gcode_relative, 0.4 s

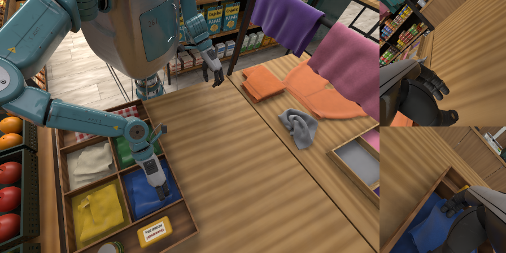R 454 -447 774, 3 -2 -100, 84 -54 3, 81, tips 15 -3 124, 21 93 125, 4 92 125. L 395 8 852, 9 -2 -100, -97 22 -9, 31, tips 15 -24 124, 21 -70 125, 4 -70 125. Base. Camera 602 -534 1379, -26 47 -85, 84 53 4

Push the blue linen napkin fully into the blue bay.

T1 G91 G1 X2.6 Y-1.5 Z-0.6 A0.0 B0.0 C0.0 S83.5
T1 M100 (thumb) -0.4 8.4 1.6
T1 M100 (index) 0.0 -2.0 0.4
T1 M100 (middle) 0.0 2.6 0.0
T2 G91 G1 X0.0 Y0.0 Z0.0 A0.0 B0.0 C0.0 S30.8
